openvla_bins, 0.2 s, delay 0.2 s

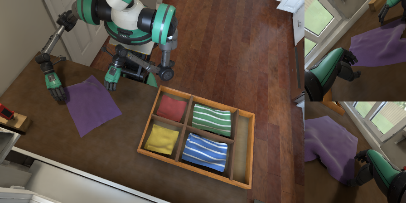R -547 -52 1131, 4 64 77, 46 67 -58, 79, tips 15 0 124, 21 94 126, 4 94 125, -13 95 122, -28 96 107. L -241 -99 1094, -9 49 87, 46 -75 47, 30, tips 15 -24 124, 21 -69 125, 4 -70 125, -13 -70 122, -28 -72 109. Base. Camera 1764, 7 -47 -88

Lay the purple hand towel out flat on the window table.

128 124 120 128 128 128 216 129 130 128 128 128 128 128 128 128 128 128 128 128 128 128 128 128 128 128 128 128 81 128 128 128 128 128 128 128 128 128 128 128 128 128 128 128 128 128 128
